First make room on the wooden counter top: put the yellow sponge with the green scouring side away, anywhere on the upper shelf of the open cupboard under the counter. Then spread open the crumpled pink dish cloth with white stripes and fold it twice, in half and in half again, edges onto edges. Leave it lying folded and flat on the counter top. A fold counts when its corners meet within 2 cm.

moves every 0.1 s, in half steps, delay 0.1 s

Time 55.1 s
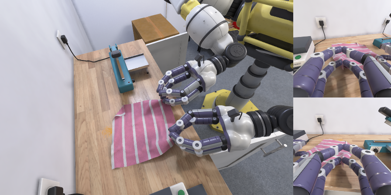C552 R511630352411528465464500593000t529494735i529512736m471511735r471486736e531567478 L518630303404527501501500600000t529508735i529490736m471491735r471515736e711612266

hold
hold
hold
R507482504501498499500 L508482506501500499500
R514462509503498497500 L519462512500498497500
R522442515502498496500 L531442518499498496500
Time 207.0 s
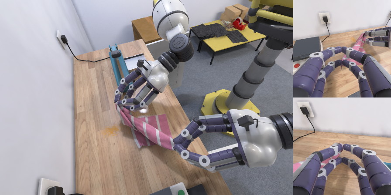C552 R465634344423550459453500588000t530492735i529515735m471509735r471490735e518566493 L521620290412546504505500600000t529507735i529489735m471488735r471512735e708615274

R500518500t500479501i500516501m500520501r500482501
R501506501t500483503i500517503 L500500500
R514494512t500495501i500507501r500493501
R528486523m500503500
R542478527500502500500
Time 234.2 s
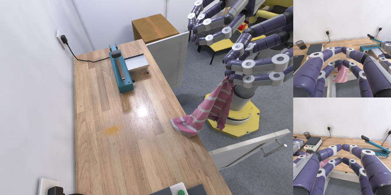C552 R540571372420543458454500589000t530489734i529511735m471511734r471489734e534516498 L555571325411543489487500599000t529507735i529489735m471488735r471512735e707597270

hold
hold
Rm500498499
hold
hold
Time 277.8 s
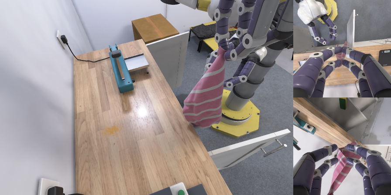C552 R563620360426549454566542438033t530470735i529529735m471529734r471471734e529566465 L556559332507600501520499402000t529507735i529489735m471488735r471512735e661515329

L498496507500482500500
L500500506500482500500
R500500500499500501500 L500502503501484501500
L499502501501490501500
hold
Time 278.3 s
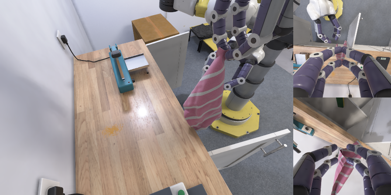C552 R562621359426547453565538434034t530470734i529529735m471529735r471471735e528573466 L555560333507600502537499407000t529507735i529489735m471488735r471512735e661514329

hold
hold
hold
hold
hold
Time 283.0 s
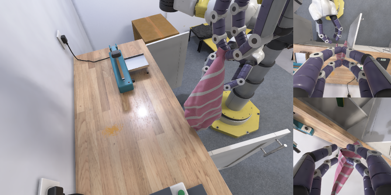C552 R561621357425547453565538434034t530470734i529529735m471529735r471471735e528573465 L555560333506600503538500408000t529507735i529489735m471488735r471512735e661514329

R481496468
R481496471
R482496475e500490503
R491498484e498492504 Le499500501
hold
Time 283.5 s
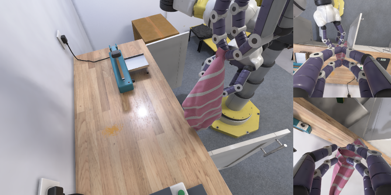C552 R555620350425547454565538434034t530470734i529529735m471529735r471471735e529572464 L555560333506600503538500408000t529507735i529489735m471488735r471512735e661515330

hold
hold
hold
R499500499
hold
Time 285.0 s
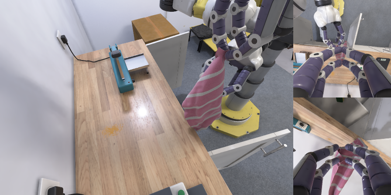C552 R555620349425547453565538434020t530477734i529523735m471523735r471477735e528572465 L555560333506600503538500408000t529507735i529489735m471488735r471512735e661514329

Rt500505500i500494500m500495500r500505500
Rt500505500i500494500m500495500r500505500
Rt500505500i500494500m500495500r500505500
Rt500505500i500494500m500495500r500505500
Rt500505500i500494500m500495500r500505500
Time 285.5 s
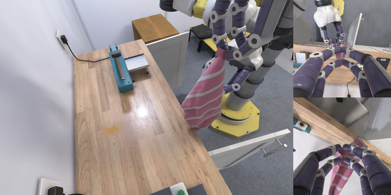C552 R555620349425547453565538434003t530486734i529514735m471515735r471485735e528572465 L555560333506600503538500408000t529507735i529489735m471488735r471512735e661514329

Rt500505500i500494500m500495500r500505500
Rt500505500i500494500m500494500r500506500
Rt500506500i500494499m500493499r500507499
Rt500503499i500496498m500496498r500504498
Rt500509496i500486494m500487494r500513494
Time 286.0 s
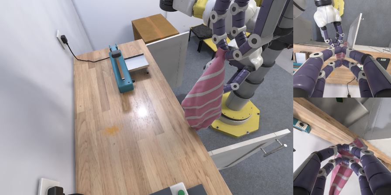C552 R555620349425547453565538434000t530490736i529511737m471512736r471488736e528572465 L555560333506600503538500408000t529507735i529489735m471488735r471512735e661514329

Rt500518491i500472487m500474487r500526487
Rt500527486i500460478m500461479r500539479
Rt500531483i500455474m500456475r500544475
Rm500460477r500542476
Rt500530484
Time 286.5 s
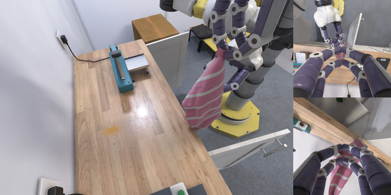C552 R555620349425547453565538434000t530491735i529510736m471508734r471491735e528572465 L555560333506600503538500408000t529507735i529489735m471488735r471512735e661514329

hold
hold
hold
hold
hold
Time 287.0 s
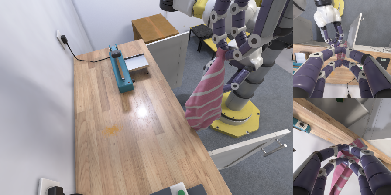C552 R555620349425547453565538434000t530491735i529510736m471508734r471490735e528572465 L555560333506600503538500408000t529507735i529489735m471488735r471512735e661514329

Rt500505497i500492495m500493497r500508496
Rt500503498i500494496m500496498r500506497
Rt500521489i500468483m500471485r500530484
Rt500530484i500455474m500459476r500543475
Ri500455475
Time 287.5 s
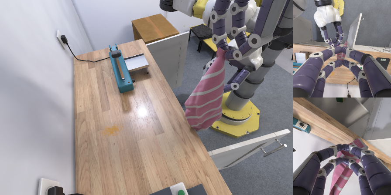C552 R555620349425547453565538434000t530491734i529510735m471509734r471490735e528572465 L555560333506600503538500408000t529507735i529489735m471488735r471512735e661514329

Rr500542476
Rt500520490i500470484m500471485r500530484
Rt500514493i500479489m500480490r500521490
Rt500517492i500473487m500476488r500525488
Rt500527485i500458476m500462478r500539477
Rt500529484i500456475m500459476r500542476
Rt500523487i500466480m500467481r500534480
Rt500518490i500472484m500473485r500528485
Rt500514492i500478488m500479489r500522488
Rt500508495i500487493m500487493r500514493
Rt500502498i500495497m500496497r500505497
Rt500499499i500500499m500500499r500501498
Rr500501499
Rm500499499r500501499
Rt500505499i500491498m500494498r500507498
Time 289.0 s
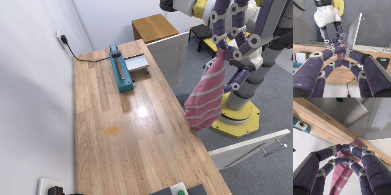C552 R555620349425547453565538434000t530488733i529511734m471511733r471488734e528572465 L555560333506600503538500408000t529507735i529489735m471488735r471512735e661514329

Rt500495501i500503501m500504501r500497501
Rt500499501i500499501m500501501r500500501
Ri500501501
Rt500501500i500499500
Rt500502500m500498500r500502500
hold
Rt500503500i500499500m500502500
Rt500505497i500489495m500490496r500511495
Rt500516492i500473487m500475488r500526487
Rt500514493i500475488m500476489r500523488
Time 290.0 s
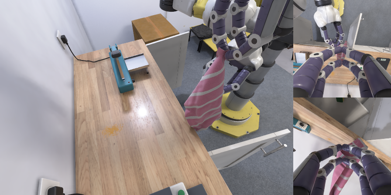C552 R555620349425547453565538434000t530489734i529510734m471511734r471490734e528572465 L555560333506600503538500408000t529507735i529489735m471488735r471512735e661514329

Rt500508496i500485493m500486493r500514493
Rt500502499i500495498m500495498r500505498
Rt500498499i500499499m500500499r500501499
Rt500502499i500496498m500496498r500505498
Rt500514494i500480490m500480490r500520490
Rt500524489i500466481m500465482r500534481
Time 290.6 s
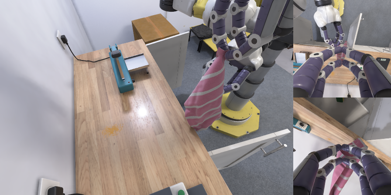C552 R555620349425547453565538434000t530487733i529509734m471512734r471490734e528572465 L555560333506600503538500408000t529507735i529489735m471488735r471512735e661514329

Rt500525487i500463478m500462479r500537478
Rt500518490i500471484m500471485r500529484
Rt500512493i500479489m500480490r500521489
Rt500506496i500487494m500488494r500512494
Rt500500499i500496498m500497498r500504498
Rt500497500i500503500m500502500r500498500
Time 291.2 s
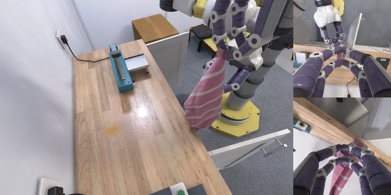C552 R555620349425547453565538434000t530488732i529508733m471511733r471490733e528572465 L555560333506600503538500408000t529507735i529489735m471488735r471512735e661514329

Rm500502500
Rt500499500
Rt500505499i500493498m500494497r500506497
Rt500516494i500478490m500478490r500522489
Rt500525488i500465480m500465481r500535480
Rt500519491i500472485m500473486r500528485
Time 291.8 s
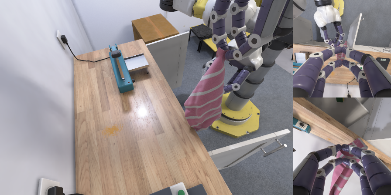C552 R555620349425547453565538434000t530488732i529508732m471511732r471490732e528572465 L555560333506600503538500408000t529507735i529489735m471488735r471512735e661514329

Rt500512494i500480490m500481491r500519490
Rt500506497i500489495m500490495r500511495
Rt500500499i500497499m500498499r500502499
Rt500496500i500504501m500504501r500496501
Rm500504501
Rt500498501
Rt500510496i500486494m500486494r500514494
Rt500521491i500471485m500470485r500530485
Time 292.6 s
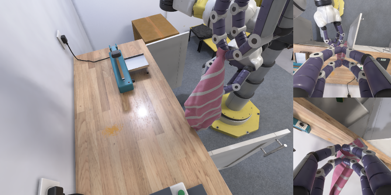C552 R555620349425547453565538434002t530484732i529511733m471514733r471487733e528572465 L555560333506600503538500408000t529507735i529489735m471488735r471512735e661514329

Rt500525488i500465480m500465481r500535480
Rt500518491i500474485m500473486r500527485
Rt500511494i500482491m500482491r500518491
Rt500505497i500490495m500490495r500510495
Rt500499499i500498499m500498499r500502499
Rt500502499i500496498m500495498r500505498
Rt500514494i500480490m500480490r500521490
Rt500525489i500466481m500465482r500535481
Rt500525489i500466481m500464482r500535481
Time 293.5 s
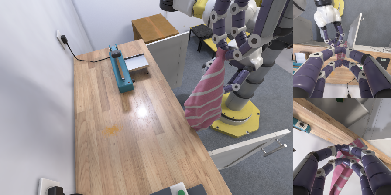C552 R555620349425547453565538434000t530487731i529508732m471511731r471491731e528572465 L555560333506600503538500408000t529507735i529489735m471488735r471512735e661514329

Rt500521490i500469483m500468484r500531483
Rt500515493i500477488m500477488r500524488
Rt500509496i500485493m500485493r500516493
Rt500503498i500493497m500493497r500507497
Rt500497500i500501500m500502500r500499500
Rt500496501i500504502m500504501r500497501
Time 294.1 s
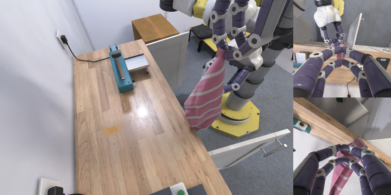C552 R555620349425547453565538434000t530488732i529508732m471511732r471490732e528572465 L555560333506600503538500408000t529507735i529489735m471488735r471512735e661514329

Rt500497501r500497501
Rt500503499i500496498m500496498r500504498
Rt500515493i500479489m500479490r500521490
Rt500525488i500465480m500465481r500535481
Rt500521489i500470483m500469483r500531483
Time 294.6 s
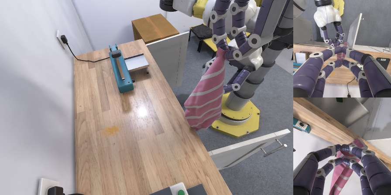C552 R555620349425547453565538434000t530487732i529508732m471511731r471490731e528572465 L555560333506600503538500408000t529507735i529489735m471488735r471512735e661514329

Rt500514493i500478489m500477489r500522489
Rt500508496i500486493m500486493r500514493
Rt500502499i500494498m500494498r500506498
Rt500496501i500503501m500502501r500498501
Rt500495501i500505502m500505502r500495502
Ri500505502r500496501
Rt500500501i500502502m500501501r500499501
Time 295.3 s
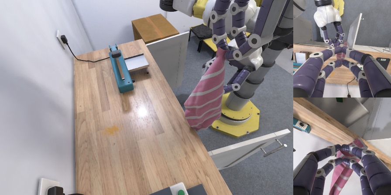C552 R555620349425547453565538434000t530484732i529510732m471513732r471488732e528572465 L555560333506600503538500408000t529507735i529489735m471488735r471512735e661514329

R505500506t500500501i500502501m500501501r500499501
R512500513t500492501i500510501m500509501r500490501
R518500519t500484501i500520501m500518501r500480501
R519500520t500484501i500520501m500518501r500480501
R519500520i500513500r500488501
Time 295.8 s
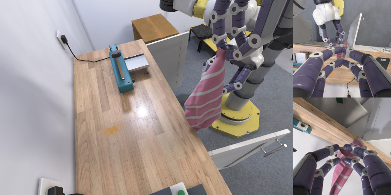C552 R557620351426547453565538434022t530474734i529522735m471523734r471477734e528572465 L555560333506600503538500408000t529507735i529489735m471488735r471512735e661514329

R516500517t500497500m500504500
R512500513i500501500
R505500506t500501500
Ri500499500r500501500
Rm500499500
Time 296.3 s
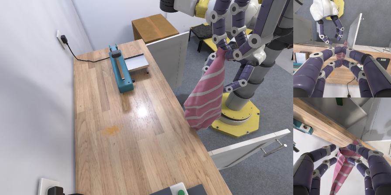C552 R561620356426547453565537434043t530466734i529534735m471534734r471466735e528573465 L555560333506600503538500408000t529507735i529489735m471487735r471512735e661514329

hold
Rt500501500i500499500
hold
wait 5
R501502501
hold
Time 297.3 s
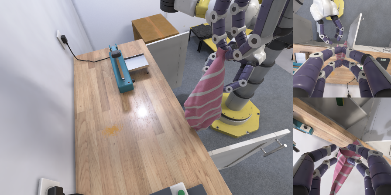C552 R561620356425547453565538434040t530467734i529533735m471533734r471467735e529573464 L555560333506600503538500408000t529507735i529489735m471487735r471512735e661514329

hold
hold
hold
hold
hold
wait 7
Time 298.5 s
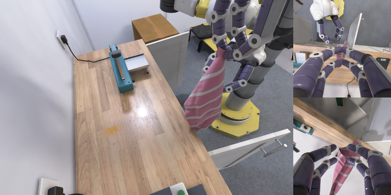C552 R561620356425547453565538434040t530467734i529533735m471533734r471467735e529573464 L555560333506600503538500408000t529507735i529489735m471487735r471512735e661514329

hold
hold
hold
hold
hold
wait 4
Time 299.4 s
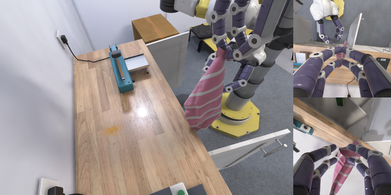C552 R561620356425547453565538434040t530467734i529533735m471533734r471467735e529573464 L555560333506600503538500408000t529507735i529489735m471487735r471512735e661514329

hold
hold
hold
hold
hold
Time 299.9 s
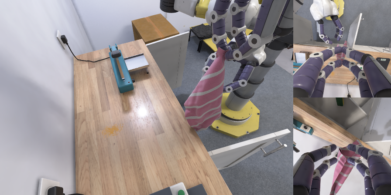C552 R561620356425547453565538434040t530467734i529533735m471533734r471467735e529573464 L555560333506600503538500408000t529507735i529489735m471487735r471512735e661514329

hold
hold
hold
hold
hold
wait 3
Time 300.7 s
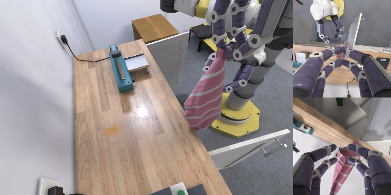C552 R561620356425547453565538434040t530467734i529533735m471533734r471467735e529573464 L555560333506600503538500408000t529507735i529489735m471487735r471512735e661514329

hold
hold
hold
hold
hold
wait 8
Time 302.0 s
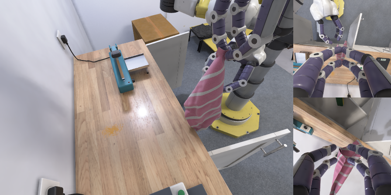C552 R561620356425547453565538434040t530467734i529533735m471533734r471467735e529573464 L555560333506600503538500408000t529507735i529489735m471487735r471512735e661514329

hold
hold
hold
hold
hold
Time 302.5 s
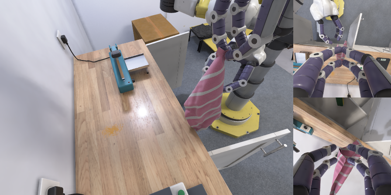C552 R561620356425547453565538434040t530467734i529533735m471533734r471467735e529573464 L555560333506600503538500408000t529507735i529489735m471487735r471512735e661514329

hold
hold
hold
hold
hold
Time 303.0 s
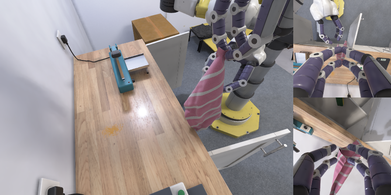C552 R561620356425547453565538434040t530467734i529533735m471533734r471467735e529573464 L555560333506600503538500408000t529507735i529489735m471487735r471512735e661514329

hold
hold
hold
hold
hold
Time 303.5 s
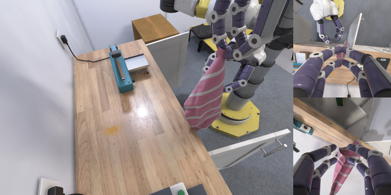C552 R561620356425547453565538434040t530467734i529533735m471533734r471467735e529573464 L555560333506600503538500408000t529507735i529489735m471487735r471512735e661514329

hold
hold
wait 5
R503498494496500496500 L500500500500494500500
R507498490493500490500 L499500501500488500500
R509498489492498488500 L497500503500484500500
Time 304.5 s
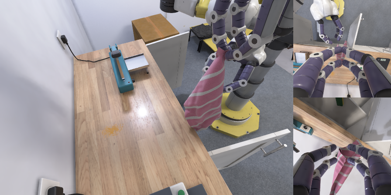C552 R562620355426548453566536434040t530467734i529533735m471533734r471467735e529574464 L555560333506600503540500408000t529507735i529489735m471487735r471512735e661514329

R507498487492498488500e493532510 L498500504500484500500
R506496489490498490500e493540510 L498500504500484500500
R506500489492500488500e495542510 L498500504500484500500e497498503
R507500490490500490500e497540506 L498502504500484500500
R506494489490500490500e497532508 L497496503500484500500e500492500
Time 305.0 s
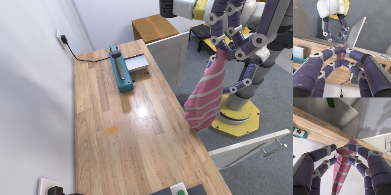C552 R564620352432552449569524432040t530467734i529533735m471533734r471467735e527582466 L555560334506600504553500415000t529507735i529489735m471487735r471512735e661515330

R504502496495498494500e498524507 L500502503500484500500
Re497508508 L496498501500484500500
L500502503501486499500e499500501
L498498504500486500500
L497504503500492500500
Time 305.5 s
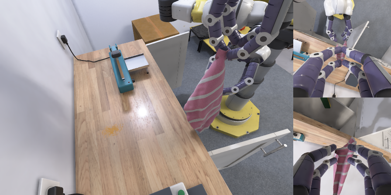C552 R565619351435553446571518432040t530467734i529533735m471533734r471467735e527587467 L554559335506600504565499424000t529507735i529489735m471487735r471512735e661513330

L499498499
R501500499
hold
hold
hold
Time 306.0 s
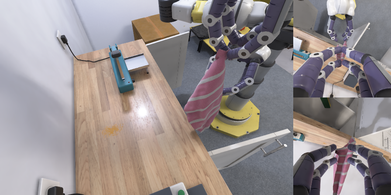C552 R565620350435553446571518432040t530467734i529533735m471533734r471467735e527587467 L554559335506600504567499426000t529507735i529489735m471487735r471512735e661513330

hold
hold
hold
hold
hold
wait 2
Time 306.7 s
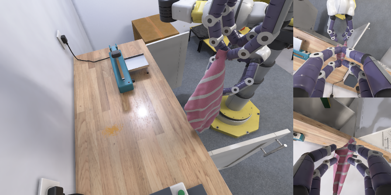C552 R565620350435553446571518432040t530467734i529533735m471533734r471467735e527587467 L554560335506600504567499426000t529507735i529489735m471487735r471512735e661513330

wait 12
R490500498
R479500495
R472500493
R472500493e492494515
R475500494e491492517 L500500500e500502500
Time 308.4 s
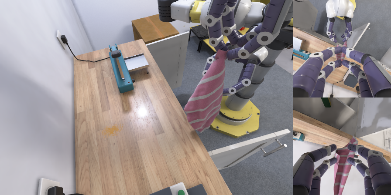C552 R561620350434553447571518431040t530467734i529533735m471533734r471467735e526587469 L554560335506600504567499426000t529507735i529489735m471487735r471512735e661513330

R473500495
R473496492
R476502495
R475500494
R476500495
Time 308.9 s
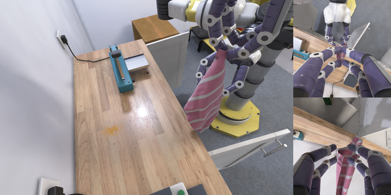C552 R554620348434553447571518431040t530467734i529533735m471533734r471467735e524586473 L554560335506600504567499426000t529507735i529489735m471487735r471512735e661513330

R486498497
hold
hold
hold
hold
hold
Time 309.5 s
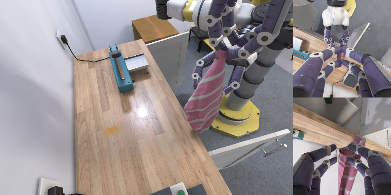C552 R551619347435553446571518432040t530467734i529533735m471533734r471467735e523587475 L554560335506600504567499426000t529507735i529489735m471487735r471512735e661513330

hold
Rt500504500i500494500m500496500r500505500
hold
Rt500504500i500494500m500496500r500505500
Rt500504501i500494500m500496501r500505500
Rt500504501i500494500m500496501r500505500
